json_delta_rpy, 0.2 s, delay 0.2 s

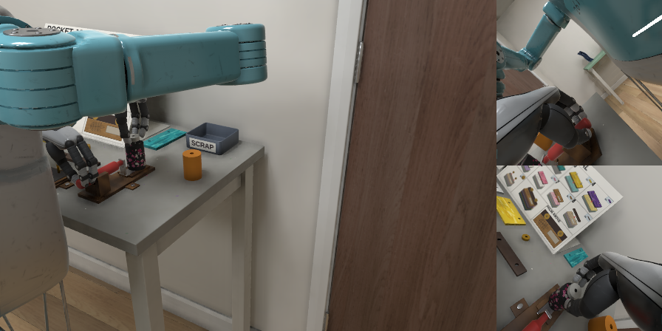R 458 2 895, -1 1 -100, 97 26 0, 35, tips 15 22 124, 24 72 125, 6 71 125. L 305 6 850, 0 -40 -92, 1 92 -40, 17, tips 15 -31 124, 23 -63 125, 6 -64 125. Base. Camera -216 -665 1277, 78 43 -45, 49 -87 1

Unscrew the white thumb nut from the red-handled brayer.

{"right": {"position": {"x": -0.3, "y": 0.7, "z": -0.1}, "rotation": {"roll": 0.1, "pitch": 0.1, "yaw": -20.0}, "grip": 0.26, "middle": {"middle_x": 0.0, "middle_y": -0.9, "middle_z": 0.1}}, "left": {"grip": 0.03}}
